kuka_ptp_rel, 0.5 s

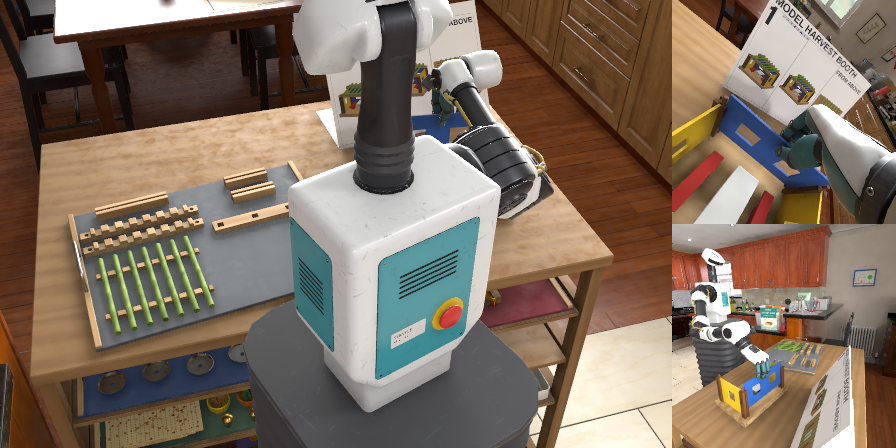R joints 29 43 71 37 -61 3, 553 -572 153, 10 0 -99, 96 -28 10, 0, tips 15 41 124, 20 55 125, 3 53 125, -12 50 121, -28 50 109. Torso joints 455. Base. Camera -574 408 1076, 65 -40 -64, -54 -84 -2

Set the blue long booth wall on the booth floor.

PTP_REL {A1 -0.14, A2 -0.88, A3 -1.70, A4 -0.35, A5 1.68, A6 -0.87}
